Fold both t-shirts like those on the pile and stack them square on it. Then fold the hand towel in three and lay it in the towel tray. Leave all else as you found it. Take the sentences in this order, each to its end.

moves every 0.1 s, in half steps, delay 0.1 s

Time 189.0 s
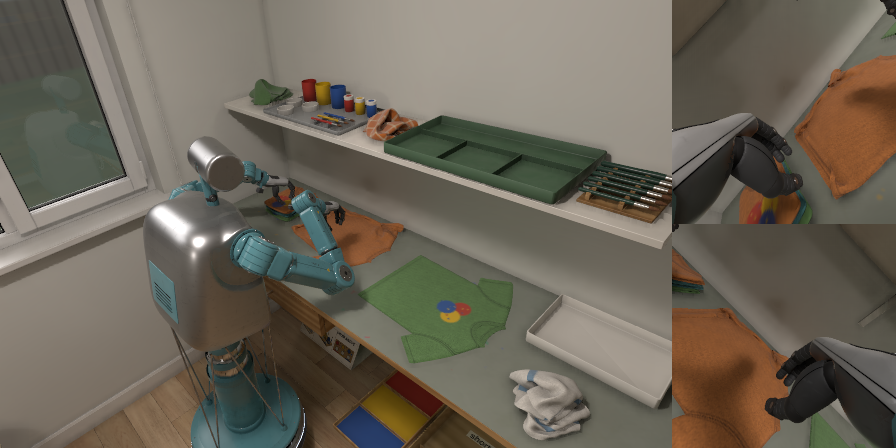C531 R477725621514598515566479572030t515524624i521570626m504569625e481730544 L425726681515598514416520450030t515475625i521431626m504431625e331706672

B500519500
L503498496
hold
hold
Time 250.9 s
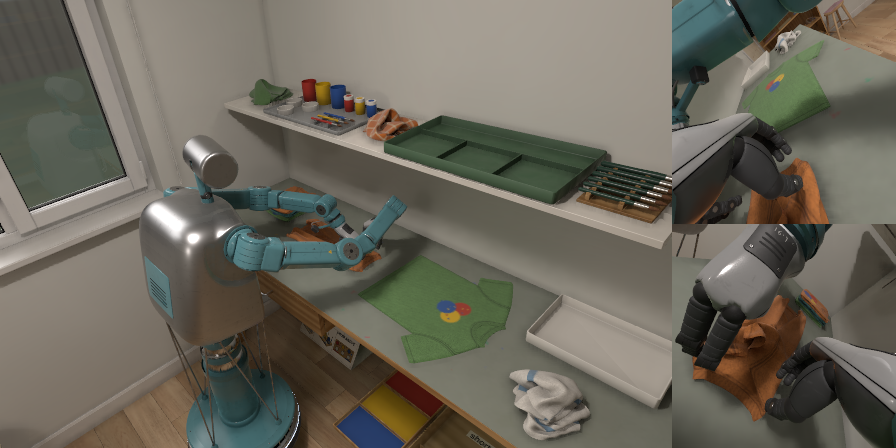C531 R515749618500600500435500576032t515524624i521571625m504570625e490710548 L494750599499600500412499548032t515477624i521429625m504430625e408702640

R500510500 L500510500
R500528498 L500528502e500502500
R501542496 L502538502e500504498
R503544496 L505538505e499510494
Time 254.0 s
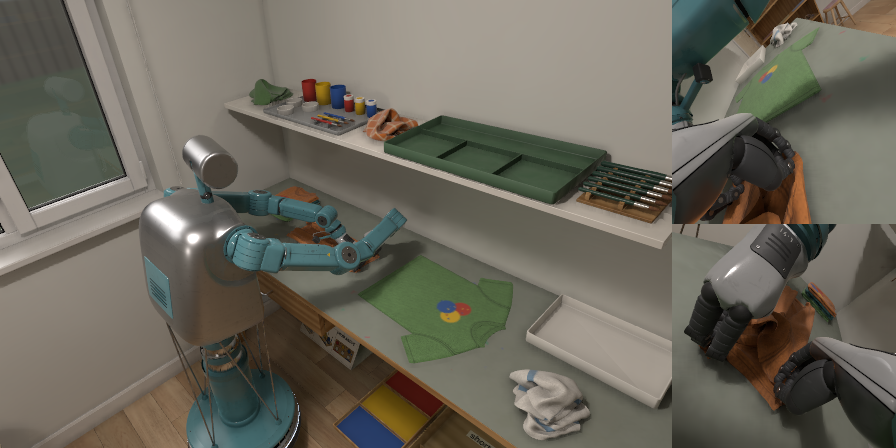C531 R515762618500600500435500576000t517546619i522558623m504556621e487714549 L493762600500600500412499548000t517453619i526445623m505445621e408706639

R498508502i499478491m501493498 L496506501t503476486i493519491m500509497
R497508504t505526486i501477490m501492498 L497508504500500500500t505476486i496521490
Ri499477489m500492497 Li496522490m500510496
R496510499t505528484i498477488m500491496 Lt505475485i496522489
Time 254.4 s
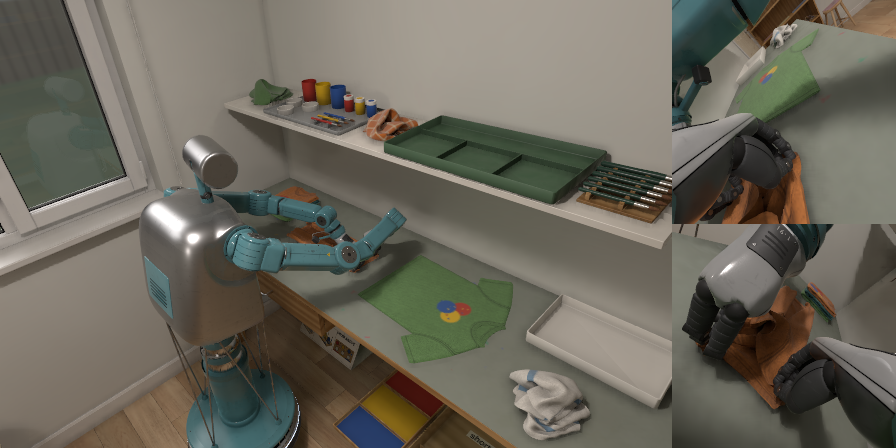C531 R514761618500600500435500576000t516546620i521556624m505554623e487714549 L493762599500600500413500549000t514452619i523445624m504446623e407706640

Rm500491496 Lt506474485i497523488
Ri499476488 Lm501510496
Rt505528484m501491496 Li497523488
Rm501491496 Li497524488m502511495
Rt505529483m501490496 Lt507474484
Ri499476488 Lt506473484m501512494
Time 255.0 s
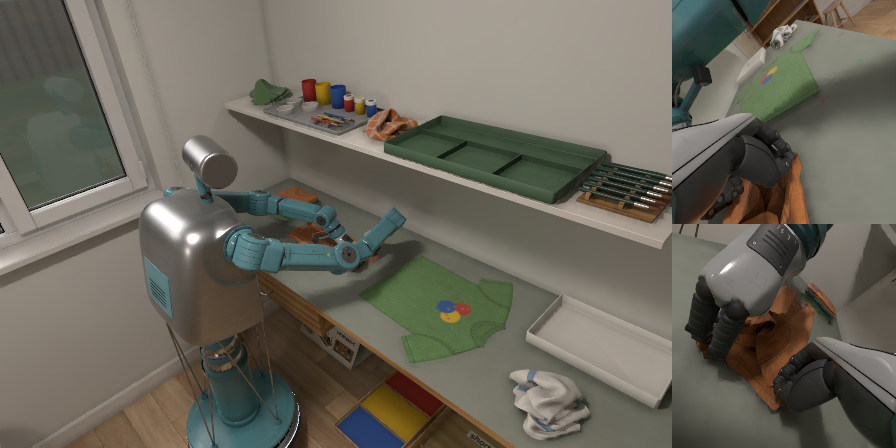C531 R514761618500600500435500576000t515546620i521556624m504554623e487714549 L493762599500600500413500549000t514452620i522445624m503446624e407706640

R498510500t505530483 L499510504
Li497524487
Ri499475487 Lt507472484i497525487
Rt505531482m501489495 Lm502513494
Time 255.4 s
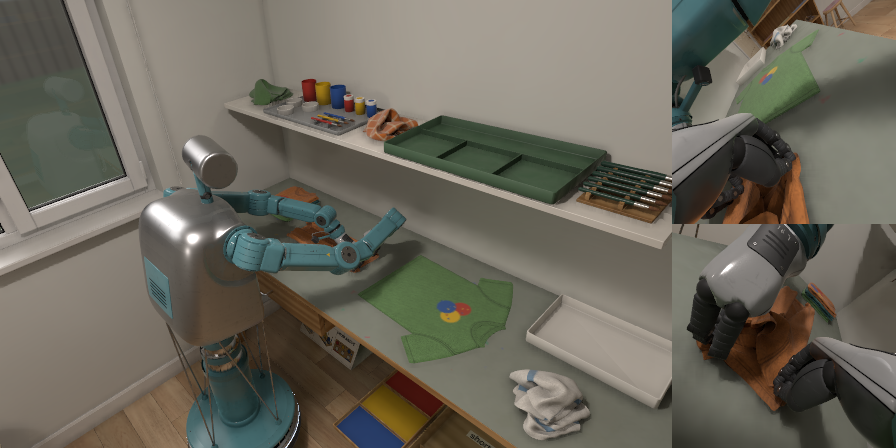C531 R514761618500600500435500576000t515546621i520555625m504554624e487714549 L493762599500600500413500549000t513451620i522446625m503446624e407706640

Lt507472483
Li497526486
Rt505531481m499489494 Lt507471482
hold
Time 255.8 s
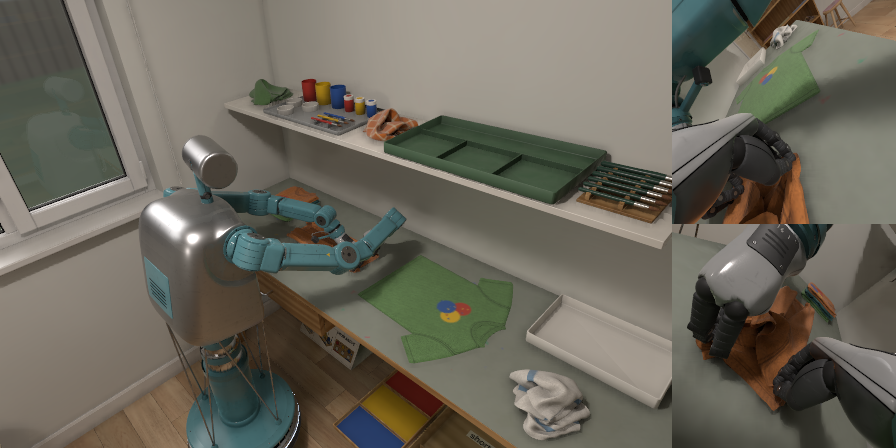C531 R514761618500600500435500576000t516546621i521555625m506554624e487714549 L493762599500600500413500549000t513451621i522446625m502446625e407706640

Lm503514493
hold
L499512504500500502500
Ri498475487
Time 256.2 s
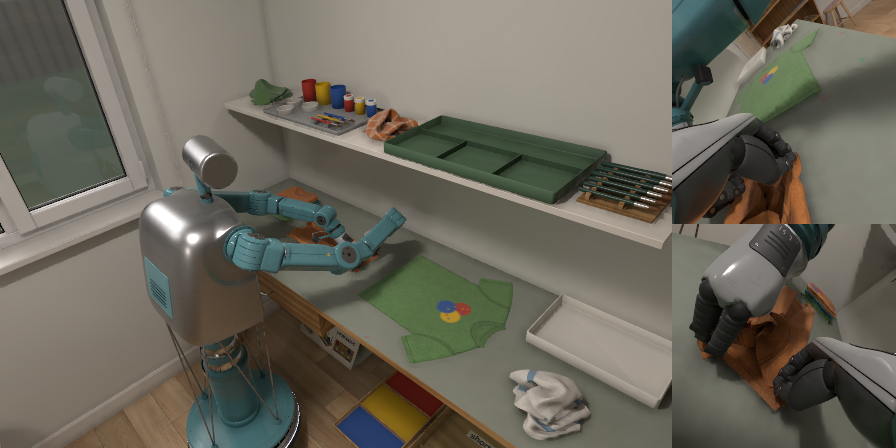C531 R514761618500600500435500576000t515546621i521555625m503553624e487714549 L493762600501600500413500549000t514451621i523446625m506446625e407706640

hold
hold
R498496500496500497500t506531481 L495496503498500500500
R498482502495498493500 L493480505496502499500
R495460507496498489500 L493458507493504496500
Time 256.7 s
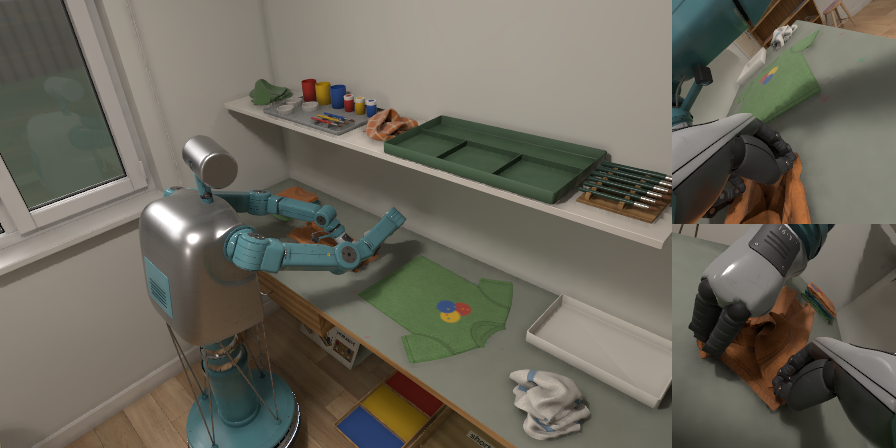C531 R514761618501600500435501576000t515546621i522554625m503553623e487714549 L493761600501600500413501549000t515451621i523446625m506446625e407706641

R490444510494500487500i497475486m502489494 L494442509493504495500e489472535
R487440514493500484500 L491436513493504493500e488462540
R484442517493500484500 L487436514491504492500e482468541
R479442524493498484500t505531481 L478436518489504492500e472478548
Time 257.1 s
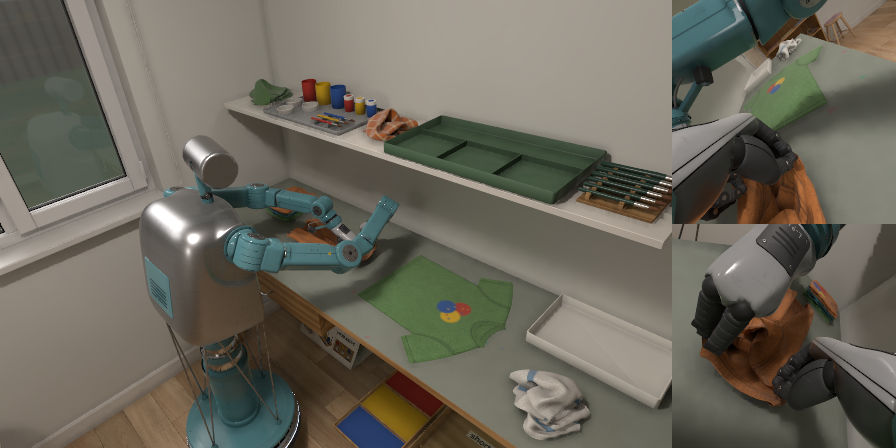C531 R513751620510599495435510575000t515546621i522555625m506553624e489712548 L491751602505600495414506551000t515451621i523447625m507446625e404701648

R470440531493498484500 L471438525489504492500
R462440539491498482500 L464440536490504490500
R459442545491498482500 L459444543490504490500
R461452541492498486500 L461454541489504492500
